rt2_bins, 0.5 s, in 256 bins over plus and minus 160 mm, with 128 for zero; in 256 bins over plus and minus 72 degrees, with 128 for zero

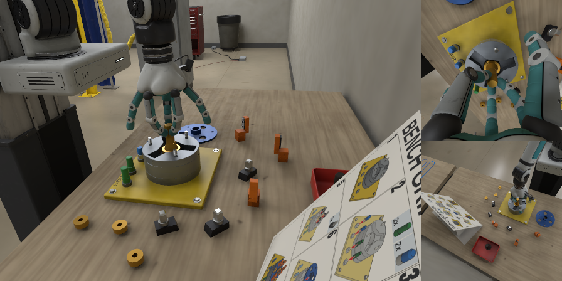R 408 -140 124, 2 1 -100, 27 -96 0, 14, tips 0 -14 147, 89 -28 145, 10 13 147, -9 12 146, -89 -29 145. Base. Camera 626 -697 392, -19 87 -46, 98 20 -4

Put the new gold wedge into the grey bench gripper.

0 128 128 120 128 128 128 255 128 128 128 128 128 128 128 128 128 128 128 128 128 128 128 128 128 128
